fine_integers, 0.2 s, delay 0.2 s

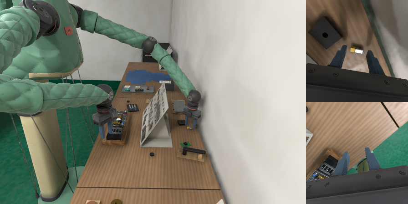R 396 -359 184, 0 0 -100, -54 -84 0, 40. L 882 -9 32, -1 0 -100, 75 -66 -1, 50. Base. Camera 603 -1183 745, 1 91 -42, 100 0 3
39562,-35912,18418,30112,-8908,48,4007,88186,-941,3212,-28553,-12942,76,4983,0,0,0

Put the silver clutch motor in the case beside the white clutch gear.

39575,-35926,18413,30117,-8909,47,4007,87997,-1279,2258,-28466,-13356,-9,4983,1,-5,-5
